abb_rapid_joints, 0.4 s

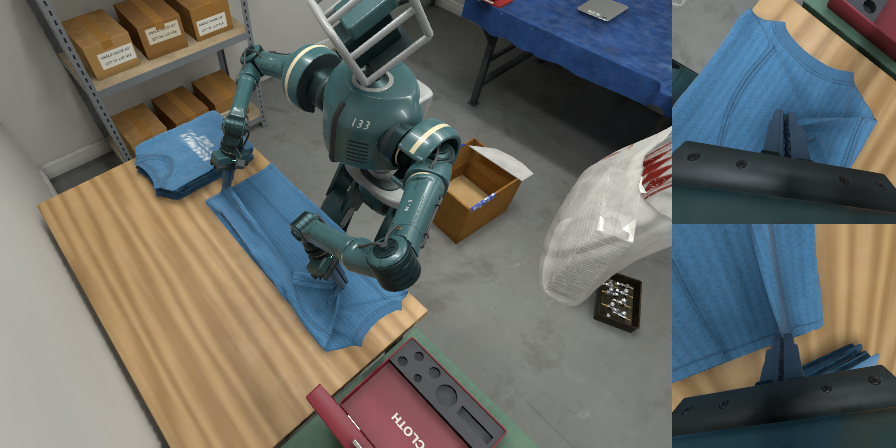R joints -15 73 -9 136 -134 72 -40, 339 -322 849, 35 0 -94, 94 -2 35, 2. L joints 97 31 -122 121 -90 90 21, 300 205 866, -18 46 -87, 92 38 1, 4. Torso joints 394. Base. Camera 683 623 1871, -39 -46 -80, -76 65 0
T_ROB_R: MoveAbsJ [-14.7,72.7,-8.5,135.9,-134.0,72.3,-40.3], vmax, fine, tool0;
T_ROB_R: g_MoveTo 2.2;
T_ROB_L: MoveAbsJ [96.5,30.8,-122.5,121.3,-90.0,89.9,21.5], vmax, fine, tool0;
T_ROB_L: g_MoveTo 4.3;
Set_torso [394.5];
Set_base [0.0,0.0,0.0];

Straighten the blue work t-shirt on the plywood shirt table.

T_ROB_R: MoveAbsJ [-19.5,74.2,-6.2,137.0,-135.8,69.8,-38.6], vmax, fine, tool0;
T_ROB_R: g_MoveTo 0.0;
T_ROB_L: MoveAbsJ [95.4,30.8,-122.9,121.8,-90.5,89.2,23.5], vmax, fine, tool0;
T_ROB_L: g_MoveTo 6.0;
